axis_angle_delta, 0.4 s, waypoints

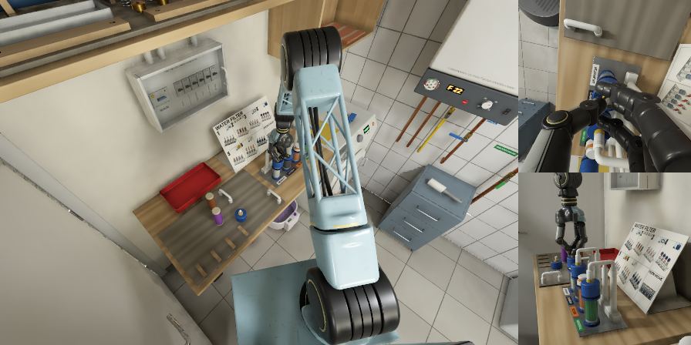R 769 -64 187, 0 0 -100, 72 70 0, 6, tips 0 -8 174, 30 -6 173, 0 21 179, -30 -3 173. Camera 14 189 1045, 61 -12 -78, -19 -98 0

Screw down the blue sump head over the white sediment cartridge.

position: 0.0 0.5 0.0; rotation: -0.01 0.00 -1.00 50.6; gripper: 0.0; thumb: 0.0 1.8 -0.9; index: 0.0 0.0 0.0; middle: 0.0 -2.1 -0.7; ring: 0.0 0.0 0.0
